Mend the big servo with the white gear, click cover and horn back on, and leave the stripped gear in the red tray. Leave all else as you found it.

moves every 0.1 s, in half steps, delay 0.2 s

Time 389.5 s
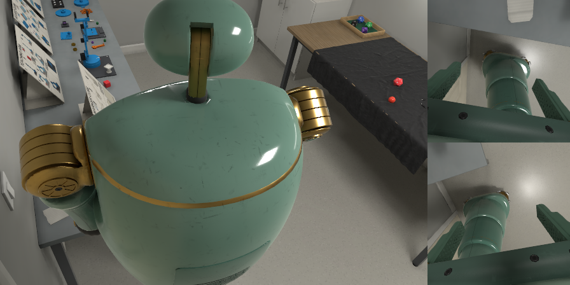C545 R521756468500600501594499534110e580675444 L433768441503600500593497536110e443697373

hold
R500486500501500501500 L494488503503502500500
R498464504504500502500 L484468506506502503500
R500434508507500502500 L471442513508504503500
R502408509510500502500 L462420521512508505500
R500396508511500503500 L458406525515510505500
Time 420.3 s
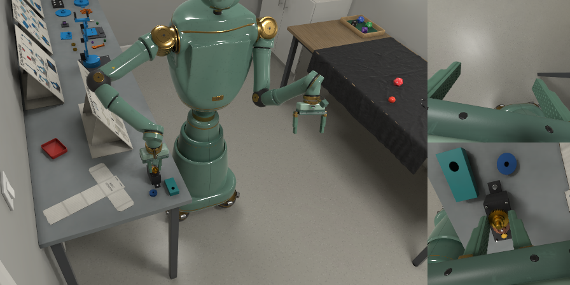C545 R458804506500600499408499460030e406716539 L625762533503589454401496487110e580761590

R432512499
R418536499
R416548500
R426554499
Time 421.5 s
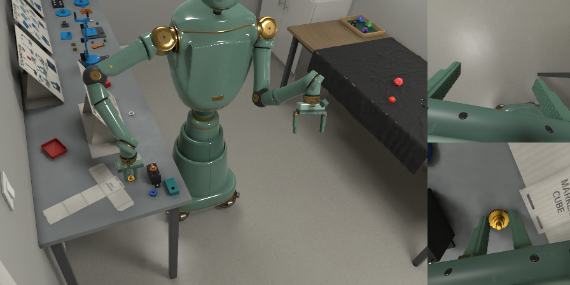C545 R431822506500600499408499460030e402716544 L625762533503589454401496487110e580762590

hold
R500500500
hold
hold
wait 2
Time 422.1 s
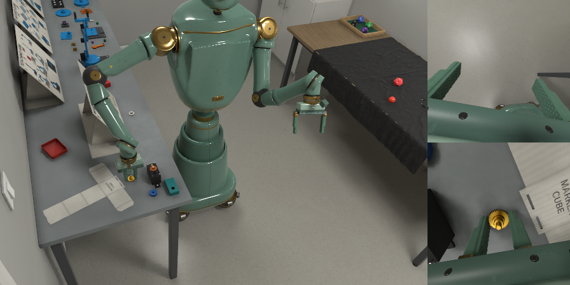C545 R431822506500600499408499461030e402716544 L625762533503589454401496487110e580761590

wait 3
R500498500500500500515
R500500500500500500514
hold
R500488503
R500470503500500500493
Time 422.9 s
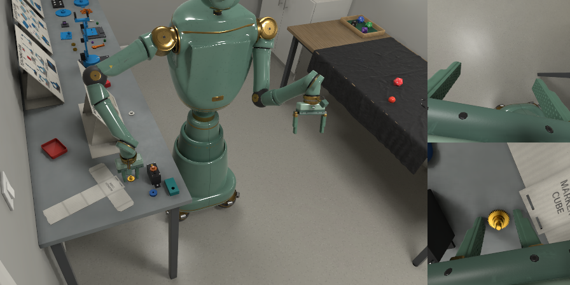C545 R431822506500600499408499460044e402716544 L625762533503589454401496487110e580761590

R503454500
R508446500
R531442504
R558442510
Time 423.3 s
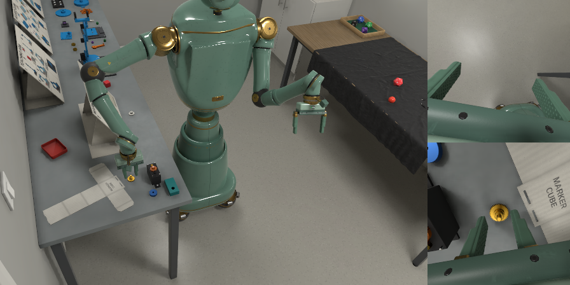C545 R432814506500600499408499461037e399712546 L624762533503589454401496487110e580761590

R574448514
R577460514
R570476515
R559490514
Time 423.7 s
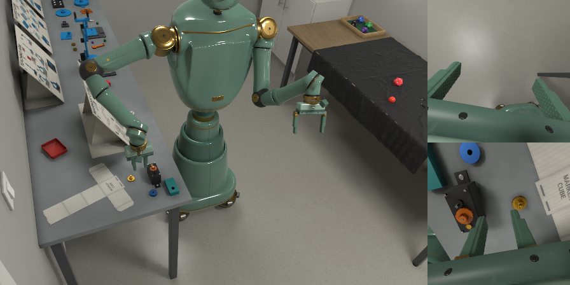C545 R446803509499600499408499461037e400711545 L625762533503589454401496487110e580761590

R540508512
R524524508
R511528503
R504524502
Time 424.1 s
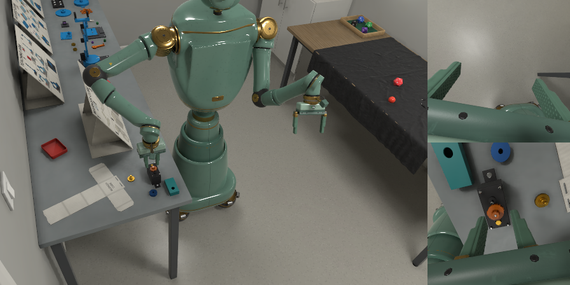C545 R455804511499600499408499461037e404715541 L625762533503589454401496487110e580761590

R500516500
hold
hold
R501500501500500500464
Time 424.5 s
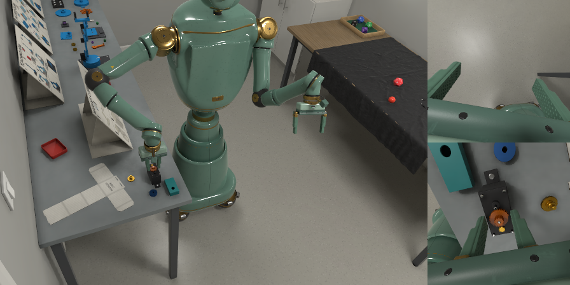C545 R456808511500600499408499460037e405716540 L625762533503589454401496487110e580761590

hold
hold
hold
hold
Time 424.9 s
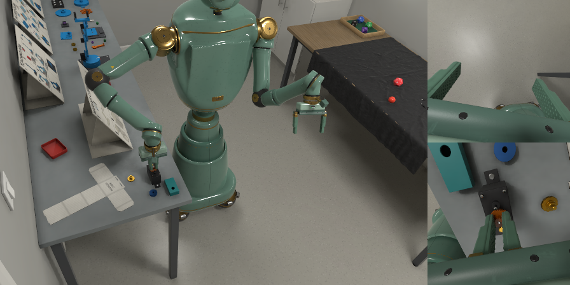C545 R456808511499600499408499461012e405717540 L624762533503589454401496487110e580761590

hold
R499490501
R497478503
R496462501
R489454497
R464456481
R438466467
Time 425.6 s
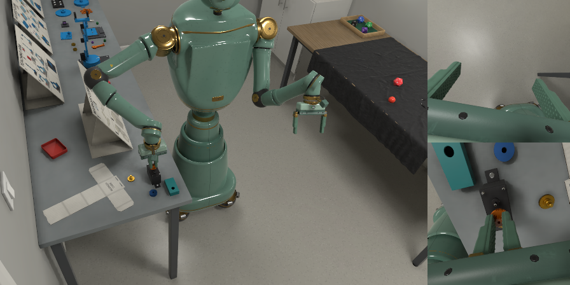C545 R455802511500600499408499460012e403713542 L625762533503589454401496487110e580761590

R417476462
R403486461
R394494466
R390496470
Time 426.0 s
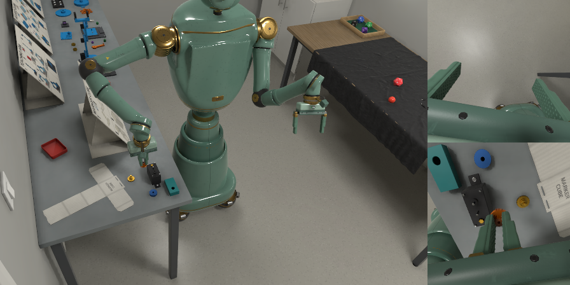C545 R438796503500600499408500460012e397707548 L625762533503589454401496487110e580761590

R389500476
R393504483
R394506493
R391508501
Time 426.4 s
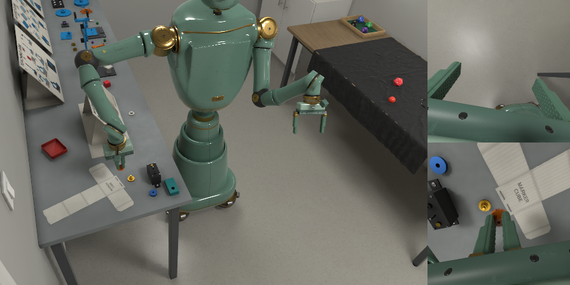C545 R415796497500600499408500460012e394703553 L624762533503589454401496487110e580761590

R392508511501494501500
R391508523503486503500
R395508536507478505500
R398510546508474506500
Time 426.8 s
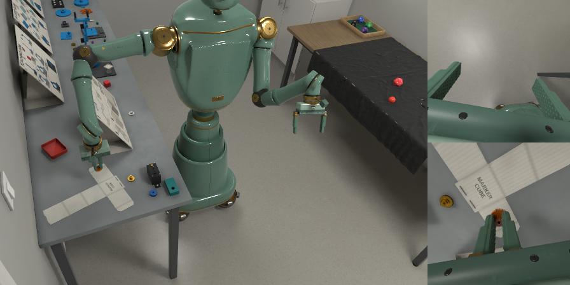C545 R395797499500600500409500458012e392700557 L624762533503589454401496487110e580761590

R401512560510472508500
R402510567510470508500
R407512573511468509500
R413514573509468510500e493496519 Le500500500
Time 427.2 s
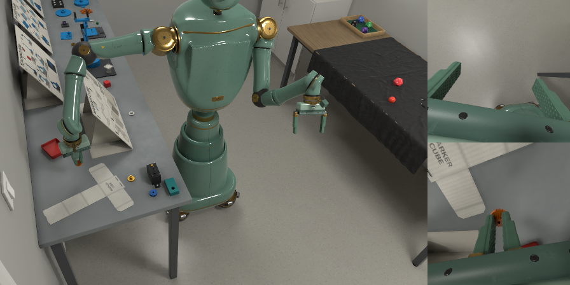C545 R373800509495600506419499441012e390698560 L624762533503589454401496487110e580761590

R419514578508470509500
R428512578507472507500
R437514573507476507500
R447520561505480509500
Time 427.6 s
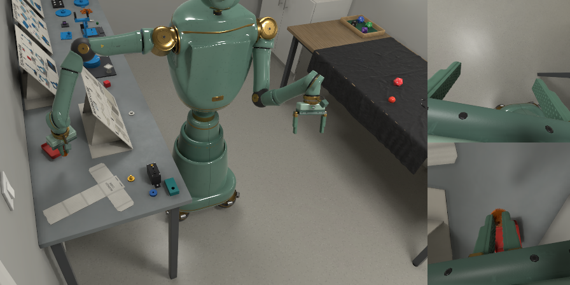C545 R355803524487599510435499424012e389697564 L624762533503589454401496487110e580761590

R461524549503486506500
R470526538503490503500
R482524525501494501500
R489518512
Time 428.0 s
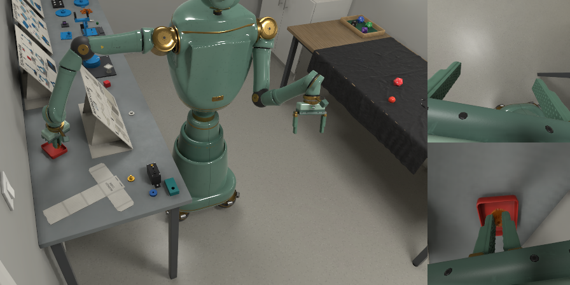C545 R345807535481598511445499416012e389698564 L624762533503589454401496487110e580761590

R496510504501498501500
hold
hold
hold
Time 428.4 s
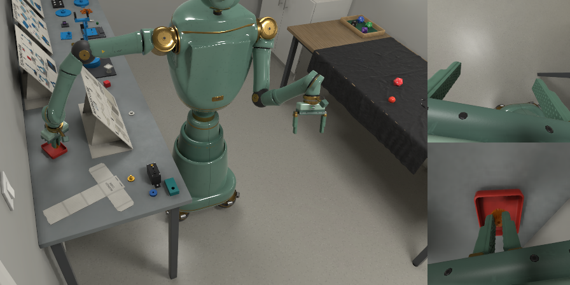C545 R343811538480597512448499415012e390701562 L624762533503589454401496487110e580761590

R492512510
R485524516
R485530513
R491532508
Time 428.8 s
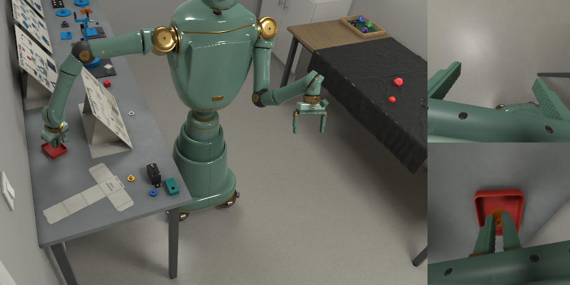C545 R342813539480597512448500415012e390703561 L625762533503589454401496487110e580761590

R497526503499500501500
R499518501
hold
hold
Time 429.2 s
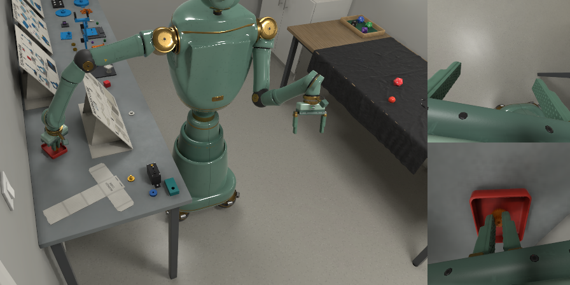C545 R340819540480597511448499415012e392709558 L624762533503589454401496487110e580761590

hold
R501502501500500500515
hold
hold
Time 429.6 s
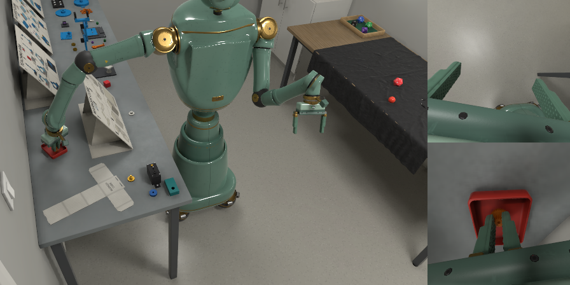C545 R340819540480597511448499415016e392709558 L625762533503589454401496487110e580761590

hold
R500488500
R499468499
R499442499
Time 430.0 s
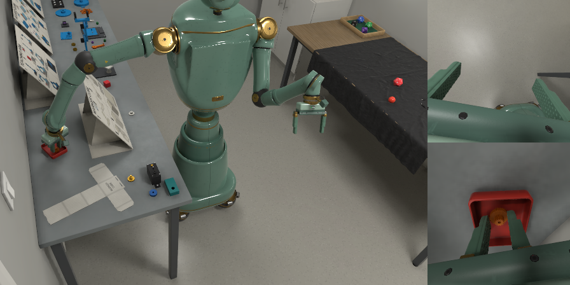C545 R340819540480597511448499415027e392708558 L624762533503589454401496487110e580761590

R500418497
R500402497
R499398501
R497396503
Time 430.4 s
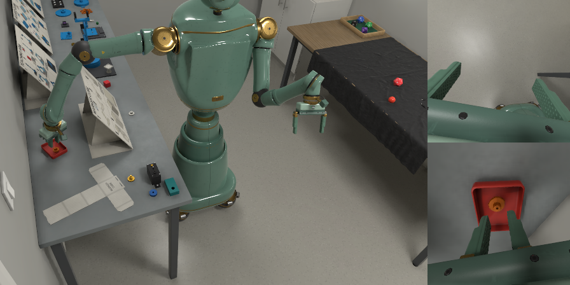C545 R340806540479597511448498415027e388695567 L624762533503589454401496487110e580761590

R499400501
R500398500
R503396500
R504396499
